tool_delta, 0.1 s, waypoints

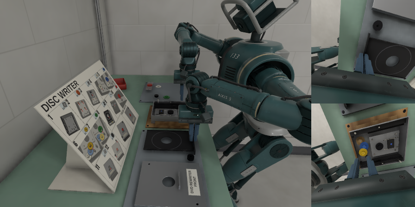R 129 361 779, 0 100 0, -100 0 7, 22. L 130 420 566, 1 100 0, -100 1 7, 3. Base. Camera 448, -1 45 89, 100 1 0

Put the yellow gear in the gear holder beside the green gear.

R500500530500500500500 L499500499500500500497 B501500500
